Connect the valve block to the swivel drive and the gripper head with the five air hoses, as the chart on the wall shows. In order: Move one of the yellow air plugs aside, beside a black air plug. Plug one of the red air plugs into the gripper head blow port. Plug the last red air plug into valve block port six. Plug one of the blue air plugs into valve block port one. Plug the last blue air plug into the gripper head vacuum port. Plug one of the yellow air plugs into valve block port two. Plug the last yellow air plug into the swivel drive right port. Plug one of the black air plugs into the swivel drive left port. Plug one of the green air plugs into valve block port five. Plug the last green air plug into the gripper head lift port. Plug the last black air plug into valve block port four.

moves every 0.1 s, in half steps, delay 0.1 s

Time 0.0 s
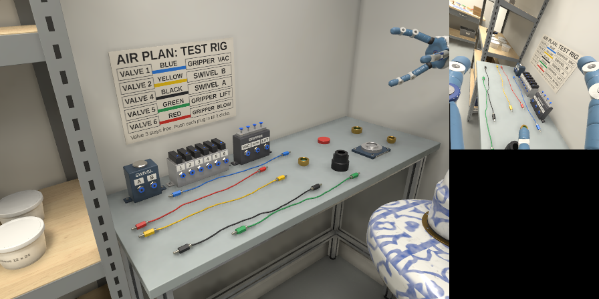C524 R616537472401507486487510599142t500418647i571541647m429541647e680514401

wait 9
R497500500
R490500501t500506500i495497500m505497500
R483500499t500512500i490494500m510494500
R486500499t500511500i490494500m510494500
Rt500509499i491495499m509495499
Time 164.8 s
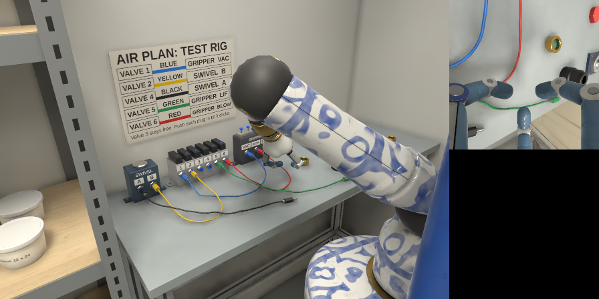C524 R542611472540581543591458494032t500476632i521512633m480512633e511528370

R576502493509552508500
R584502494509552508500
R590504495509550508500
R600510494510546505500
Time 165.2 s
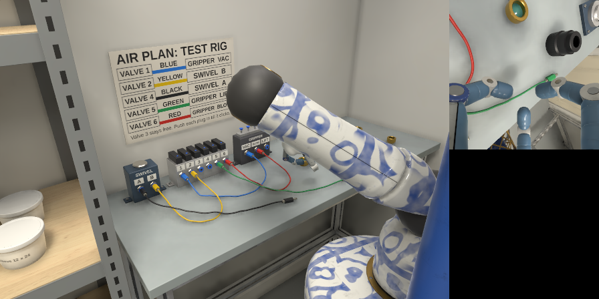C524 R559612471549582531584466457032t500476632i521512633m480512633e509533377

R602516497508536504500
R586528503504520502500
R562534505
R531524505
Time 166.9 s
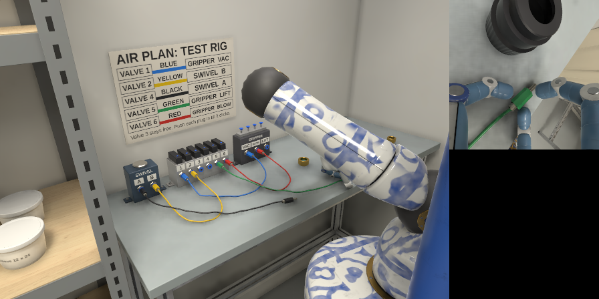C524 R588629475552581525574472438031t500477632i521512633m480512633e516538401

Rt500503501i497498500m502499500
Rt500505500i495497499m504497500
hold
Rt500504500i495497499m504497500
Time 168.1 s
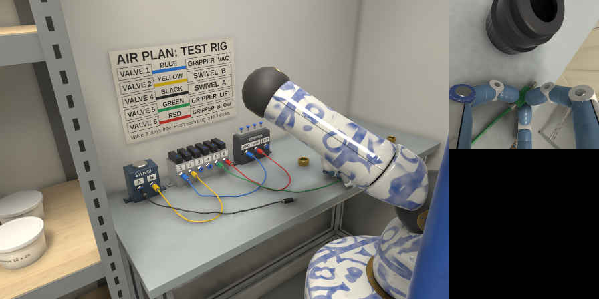C524 R588630474552581525574472438011t500484631i509505629m488508632e516538401

R501498502t500504499
R501492502i499500501m504495497
R500484500m505495496
R497474497t500504498i498499500m506494496
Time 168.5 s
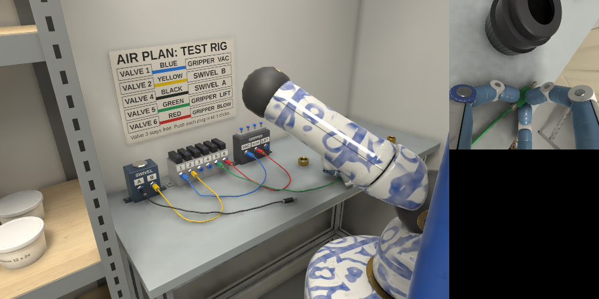C524 R588628475552581525574471439011t500485632i509505630m488508632e516538401

R495466497t500505497i498498499m507493495
R492462496i497498498m507493494
R490466495t500506496i497498498m508492493
R495478497t500505496i498499499m506493493
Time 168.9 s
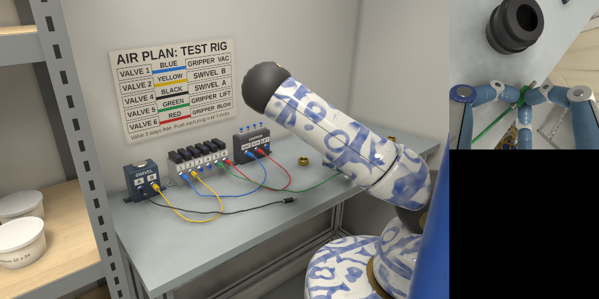C524 R587621474552581525574472439010t500485632i508505630m488508633e516535397

Rt500504497i500500501m505493494
Ri501501502m505493495
Ri502501502
R498496501500498500500
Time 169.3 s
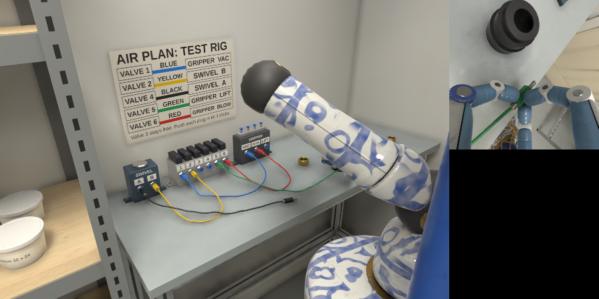C524 R587620474552581525574471439010t500485632i508504630m488508632e515534396

R483474511503486500500m504493495
R467454526503474500500i501501501
R453456532506460500500
R449470538507450502500
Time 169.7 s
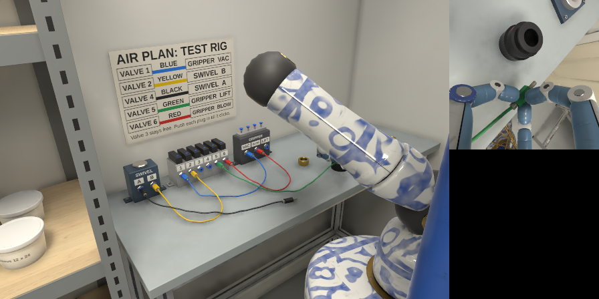C524 R582613477549581533581472448011t500485632i509505631m488508632e517530393

R447484537507446505500t500505497i499500500m506492494
R452492536507444505500t500506496i497499499m507492493
R455496533508444506500t500507496i496498498m508491492
R453498532506444508500
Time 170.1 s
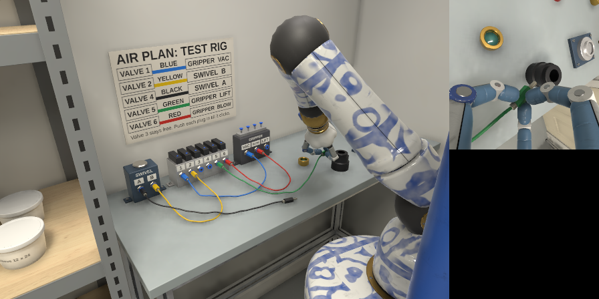C524 R570610485530580552595476482011t500485632i509505631m488508632e528516389

R456498529505446509500
R458498528505448509500t500506496i500499500m507491493
R462496527505450509500i502500501
R462494527504452507500t500505496i503501502m506492493
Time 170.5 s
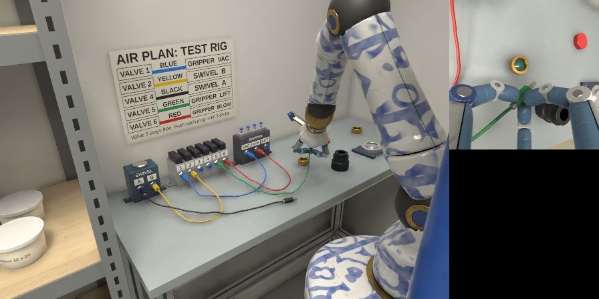C524 R561611491505579561596480518009t500485632i507504630m488507632e553504395

R462494527502454509500t500505497m505492494
R458496528501452510500m505493494
R456498532502448512500t500507496i498499500m507492493
R452502536500446513500t500507495i497498499m508491493
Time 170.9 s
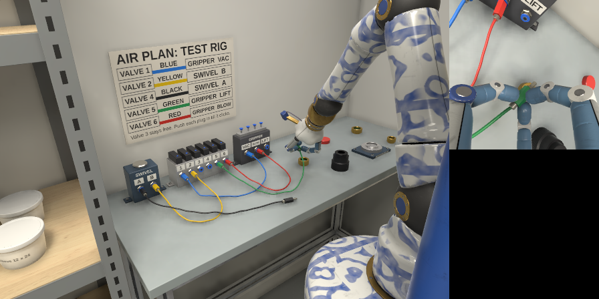C524 R552610497481578560586483549011t500485632i510505631m488507632e577504402

R448508544500446513500
R445520552499448511500i498499499m507491493
R447532555499456511500
R456538547499474508500t500506496i501500500m506492493e537582565
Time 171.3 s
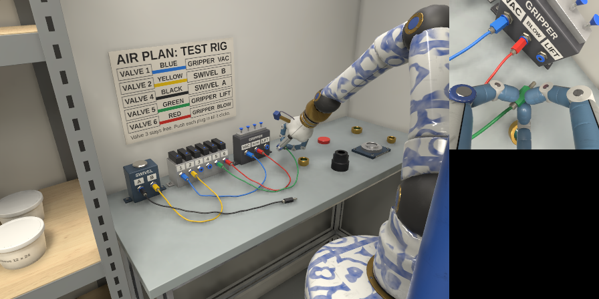C524 R540613506456576548563488577010t500485632i509505631m488507632e597516415

R473538536i501500501m506492494
R484524519t500505496m506493494
R495510507t500506496m506492494
Rt500505497i501501501m505493495
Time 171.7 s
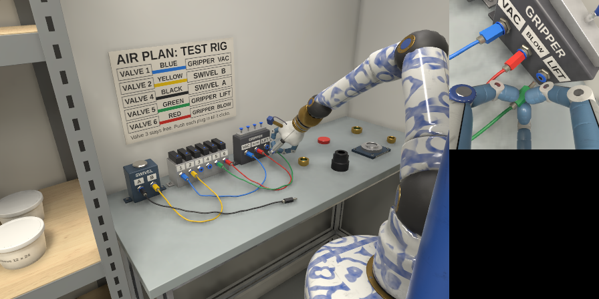C524 R534619512451575544558490581011t500484632i509505631m488507632e600528425

Ri502501501m504494496
R500500500500498500500
R498498507501496502500m505494495
R498496513504492502500t500503498i498500498m504496497
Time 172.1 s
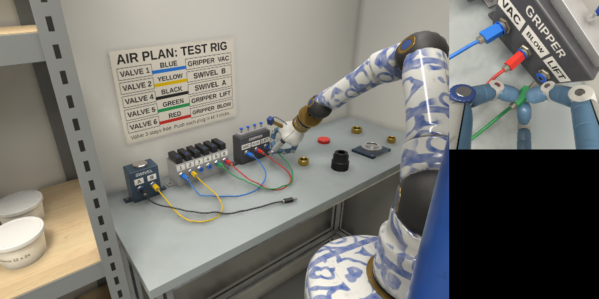C524 R534619512450575544557490582012t500484632i511505632m488507632e601528426

R498496513504494502500
R498498507i499500499
R497500505t500504498i500499500m504495496
R495500507i498499499m505495496
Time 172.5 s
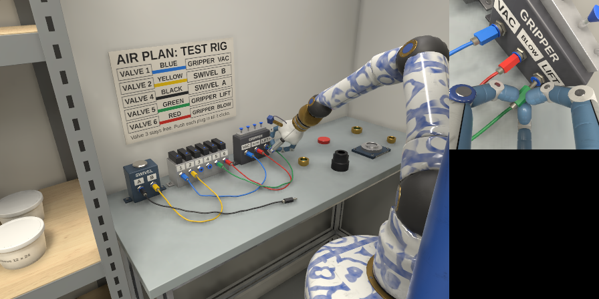C524 R534619514448574544554489583011t500484632i509506630m488508632e602531427

Ri499499500m504494496
Rt500505497i498499499m505494495
Ri498499499m506494495
Rt500507496i497498498m507493494
Rt500508495i495497497m508492493
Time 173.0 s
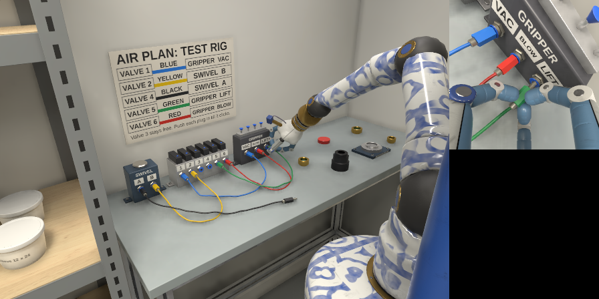C524 R533619515448574544554489583010t500484632i508505630m488507632e602531427

R502500499i495497497m509491492
R503500495
R502502496492502496500t500507496i500500501m507492493
R500504500485504492500t500505497i504502503m505494495
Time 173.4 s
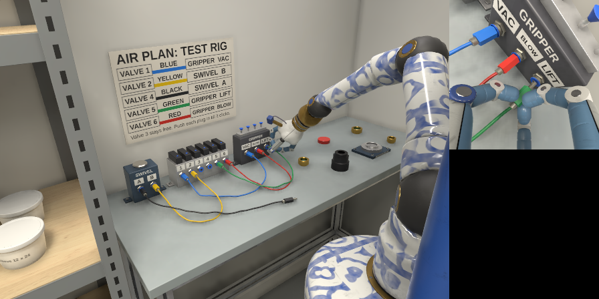C524 R534619514449574543555489583008t500484632i505503628m488507632e602531427

R497502505488502492500i505503504
R497500505t500504497i505503504m504494496
R497500505m504495496
R495500507i501500500
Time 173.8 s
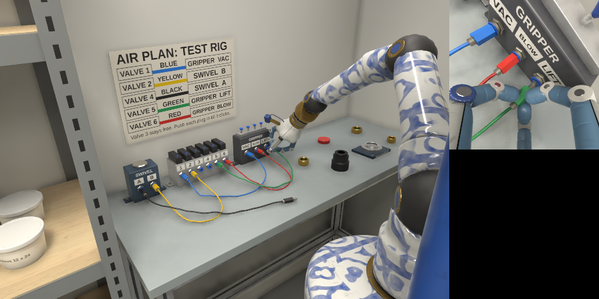C524 R533620515452579539555493583011t500485632i510506631m488507632e597530428

R497500505t500503498m503496497
Rt500504498i498499499m504495496
Rt500505497i495498497m506494495
Rt500507496i493496495m508492493
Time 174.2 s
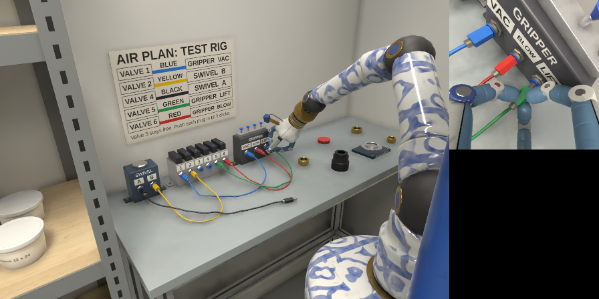C524 R533620516452579539555493583012t500484632i510505631m488507632e596530428

Rt500509494i491495493m512491490
R498500501504504502500t500515489i487492489m519487482
R498498501510506505500t500519485i487492489m523485476
R498496504515506508500t500518486i493495496m522484476
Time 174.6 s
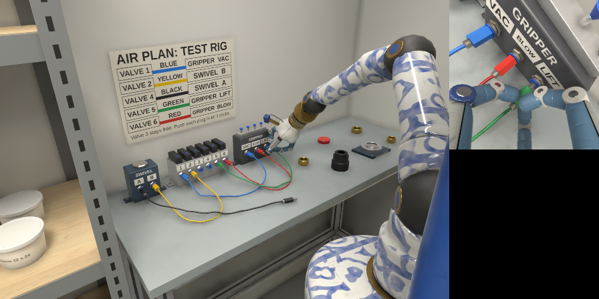C524 R533620516452578541557492582004t500485632i500500622m488508632e596530428

R497496505518506511500t500517488i501500507m520482479
R492496506515504511500t500514490i510506514m516481482
R494496508t499512491i514509516m513482485
R495494507505500503500t499509492i516510516m509484487
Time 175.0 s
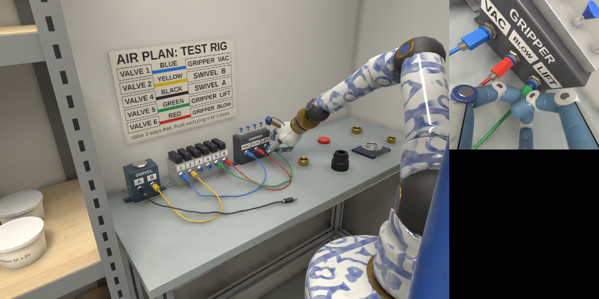C524 R533620516449570549560488579006t500487633i495496619m490509633e601531428

Rt500508494i514509514m507488491
Rt500506495i512507511m506491492
Rt500505496m505493494
Rt500504497i508505508m504495496
